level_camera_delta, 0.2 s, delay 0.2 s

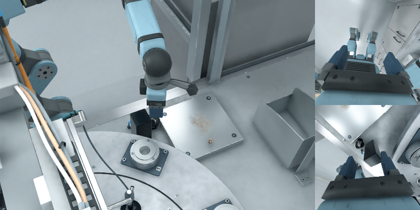R 11 930 723, 1 100 0, -6 0 -100, 64. L -266 669 1312, 0 100 0, 42 0 -91, 94. Camera 1928, 1 79 61, 100 -1 0

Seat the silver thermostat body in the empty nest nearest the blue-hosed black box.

R507530531499473518500 L500500500
